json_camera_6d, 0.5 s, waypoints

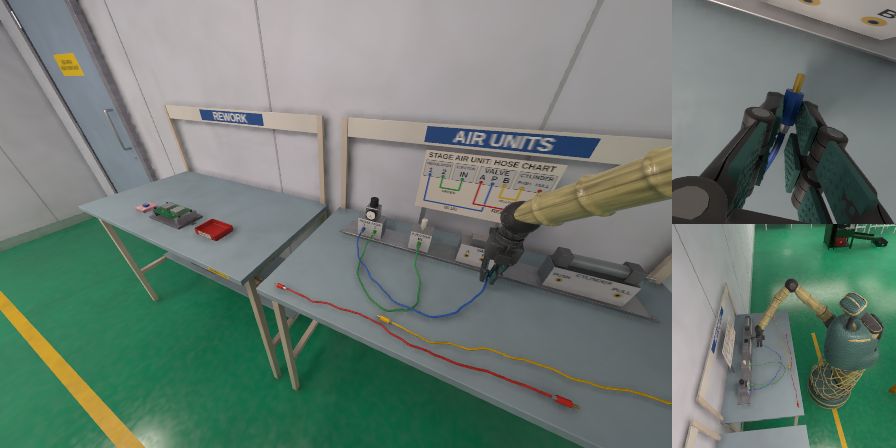R 495 163 730, 5 78 62, 89 25 -39, 14. Base. Camera 599, 0 -84 -54
{"arm": {"position": [0.495, 0.163, 0.730], "rotation": [0.460, -0.569, 0.682, 0.886, 0.253, -0.388], "gripper": 0.014}, "base": [0.000, 0.000, 0.000]}

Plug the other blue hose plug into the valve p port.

{"arm": {"position": [0.503, 0.158, 0.749], "rotation": [0.447, -0.548, 0.707, 0.894, 0.244, -0.376], "gripper": 0.000}, "base": [0.000, 0.000, -0.001]}
